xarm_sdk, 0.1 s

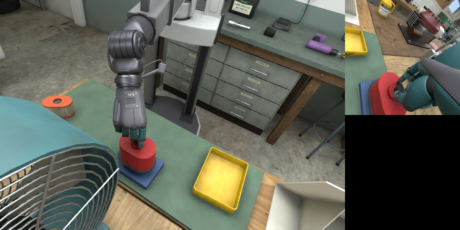R 781 106 157, 0 -1 -100, 88 48 0, 6, tips 18 39 122, 23 76 123, 5 44 121, -8 28 64, -17 31 57. Camera 1111 240 610, -70 -11 -71, -28 95 13
arm.set_servo_cartesian([780.6, 105.8, 156.9, -180.0, 0.4, 118.4])
arm.set_gripper_position(56)
arm.move_thumb(18.3, 39.2, 122.2)
arm.move_index(22.8, 76.3, 123.2)
arm.move_middle(4.7, 44.4, 120.7)
arm.move_ring(-7.6, 28.3, 64.2)
arm.move_little(-16.6, 31.1, 56.5)

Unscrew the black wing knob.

arm.set_servo_cartesian([781.4, 108.0, 157.0, -180.0, -0.1, 127.9])
arm.set_gripper_position(0)
arm.move_thumb(12.4, 62.3, 111.1)
arm.move_index(22.0, 66.0, 122.1)
arm.move_middle(5.0, 37.7, 116.8)
arm.move_ring(-7.8, 28.4, 62.5)
arm.move_little(-16.1, 31.2, 57.5)
